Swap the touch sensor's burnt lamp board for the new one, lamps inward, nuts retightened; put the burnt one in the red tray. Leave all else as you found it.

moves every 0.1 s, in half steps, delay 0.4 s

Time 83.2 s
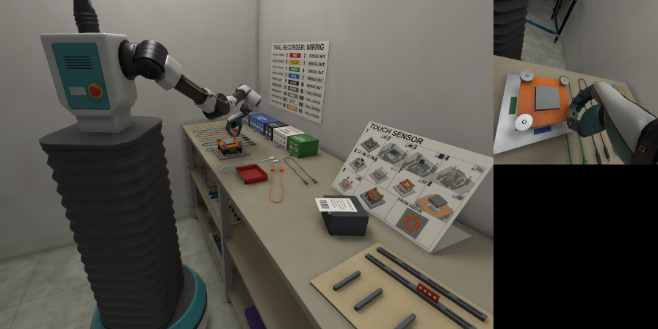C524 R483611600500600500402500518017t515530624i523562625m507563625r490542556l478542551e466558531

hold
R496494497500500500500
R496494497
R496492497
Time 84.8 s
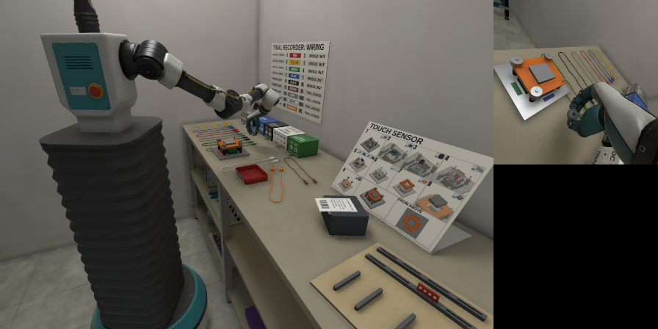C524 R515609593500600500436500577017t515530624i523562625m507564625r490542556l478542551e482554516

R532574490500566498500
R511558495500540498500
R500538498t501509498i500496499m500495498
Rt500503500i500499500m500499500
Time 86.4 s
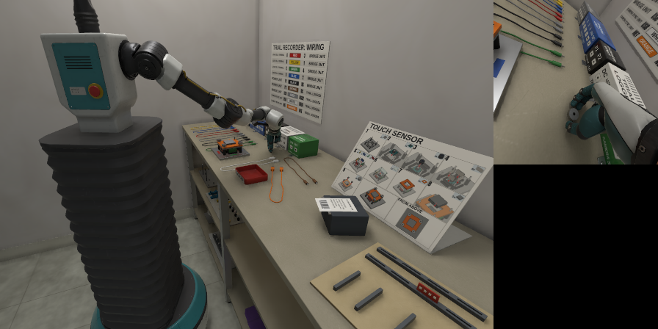C524 R533630589500600500506500600032t515523625i524570626m506570625r490541563l478540557e480561509

hold
hold
R497494495
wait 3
R496476499
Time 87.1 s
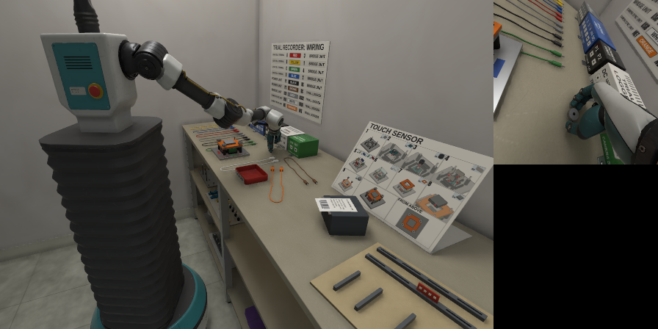C524 R533630589500600500506500600032t515523625i524570626m506570625r490541566l478539560e480561509

R492452499500498500500
R477420491502482498500
R456402484504466501500
R423406473504454501500
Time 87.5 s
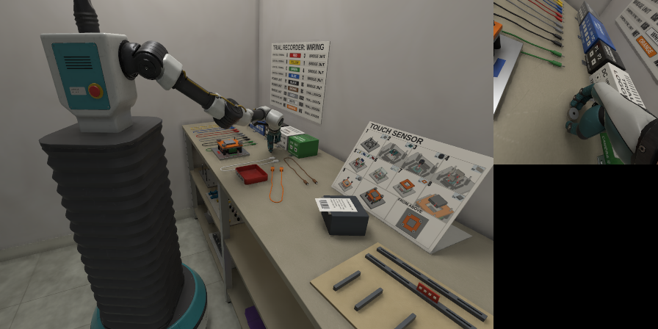C524 R533629589500600500506500600032t515523625i524570626m506570625r490541566l478539560e481561507

R393428467504450501500
R372462460504448503500
R364480459503448505500
R364494459503448505500
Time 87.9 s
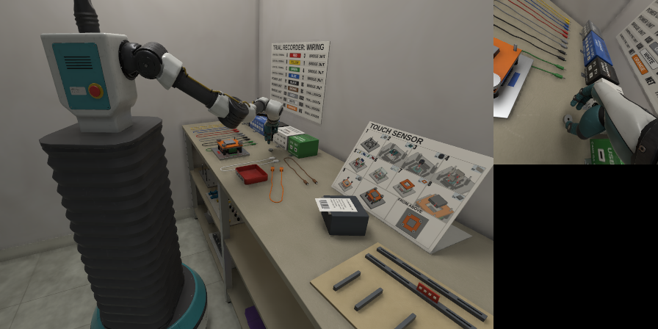C524 R528614588500600502491498600032t515523625i524570626m506570625r490541566l478539560e486557498

R364496461503450505500
R366498461503450505500
R372498462503452505500
R393498469503458505500
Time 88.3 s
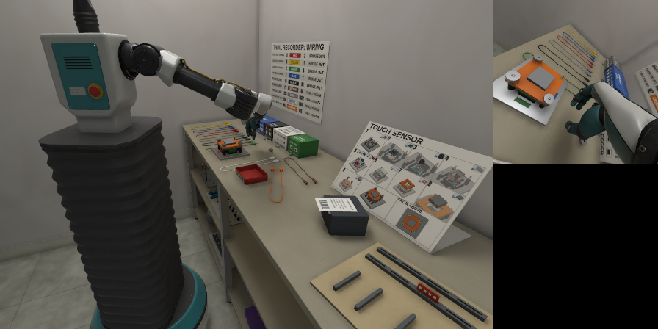C524 R503607580499600504458496591032t515523625i524570626m506570625r490541566l478539560e495546482

R416496476501468504500
R453496487499482504500
R480498495500494502500
hold
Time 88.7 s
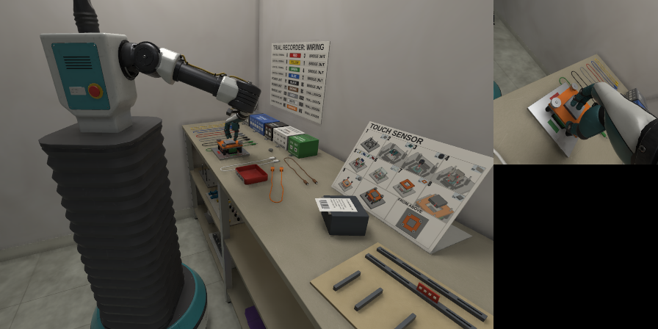C524 R476607571495600506428492569032t515523625i524570626m506570625r490541566l478539560e497540477

hold
hold
hold
hold
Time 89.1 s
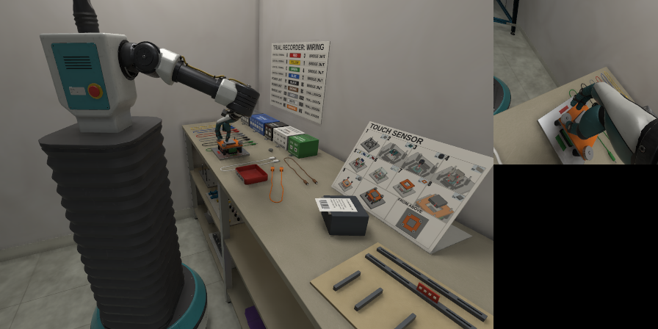C524 R470607570493600506423491564032t515523625i524570626m506570625r490541566l478539560e497542476

R497498504
R497500504
hold
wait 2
R500508500
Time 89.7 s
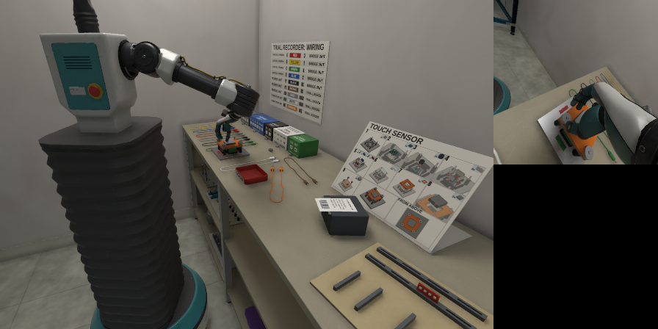C524 R470607570493600506423491564032t515523625i524570626m506570625r490541566l478539560e496543476

R500520500
R500528502
R498526502
R495522503
R493516507
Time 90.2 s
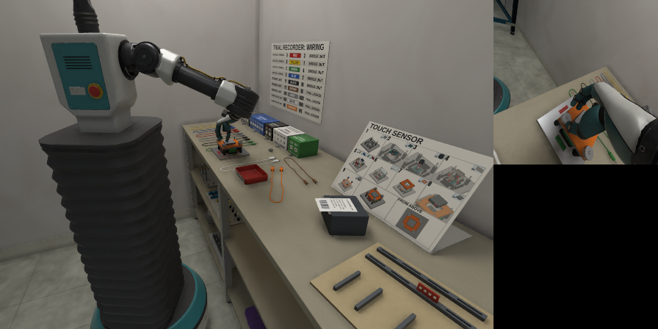C524 R470609570493600506423491564032t515523625i524570626m506570625r490541566l478539560e495546476

R494508525
R492500543
R473496547
R453496534
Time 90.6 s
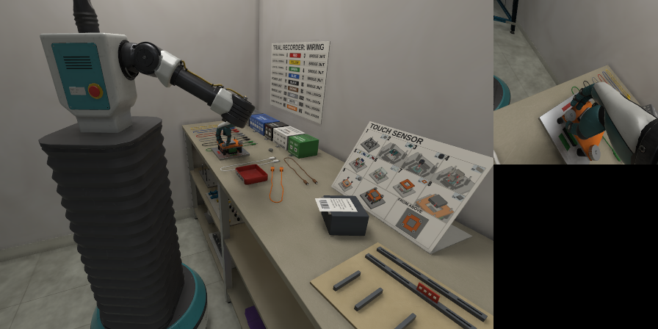C524 R470614570493600506423491564032t515523625i524570626m506570625r490541566l478539560e491552476

R445496505t502506499
R455496474t504507499
R486498452500500500500t506505499
R517498450t503500500
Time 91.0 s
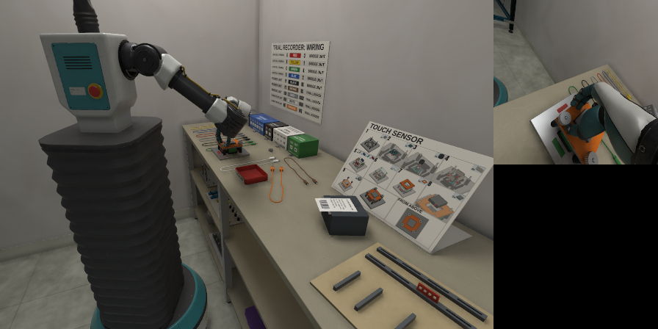C524 R469615577493600505423491564036t514519625i524570626m506570625r490541566l478539560e484563482

R543498468t501497501
R551498497t498494502
R539498528t496492502
R514498548t493494501
